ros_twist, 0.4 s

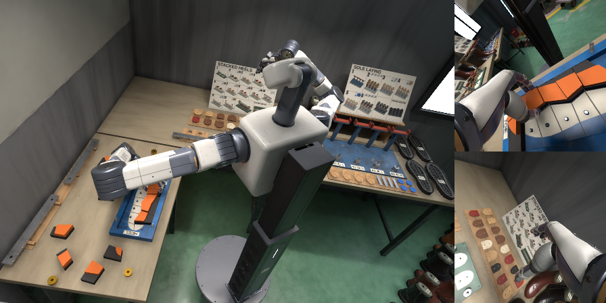R 538 -317 377, 0 0 -100, 100 0 0, 96, tips 15 -12 123, 21 106 124, 4 106 125, -13 107 122, -28 104 102. L 291 379 51, -3 -6 -100, 51 86 -7, 44, tips 15 -16 124, 24 -74 125, 6 -77 125, -10 -43 56, -22 -42 51. Camera -471 631 1066, 57 -46 -68, -50 -85 16

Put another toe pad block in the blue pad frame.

right_twist: {linear: {x: 0.000, y: 0.000, z: 0.000}, angular: {x: 0.00, y: 0.00, z: 0.00}}
right_gripper: {position: 0.096}
right_thumb: {thumb_x: 0.000, thumb_y: 0.000, thumb_z: 0.000}
right_index: {index_x: 0.000, index_y: 0.000, index_z: 0.000}
right_middle: {middle_x: 0.000, middle_y: 0.000, middle_z: 0.000}
right_ring: {ring_x: 0.000, ring_y: 0.000, ring_z: 0.000}
right_little: {little_x: 0.000, little_y: 0.000, little_z: 0.000}
left_twist: {linear: {x: -0.003, y: -0.005, z: -0.008}, angular: {x: 0.00, y: 0.00, z: 0.00}}
left_gripper: {position: 0.030}
left_thumb: {thumb_x: 0.000, thumb_y: 0.000, thumb_z: 0.000}
left_index: {index_x: 0.000, index_y: 0.000, index_z: 0.000}
left_middle: {middle_x: 0.000, middle_y: 0.000, middle_z: 0.000}
left_ring: {ring_x: 0.000, ring_y: 0.000, ring_z: 0.000}
left_little: {little_x: 0.000, little_y: 0.000, little_z: 0.000}
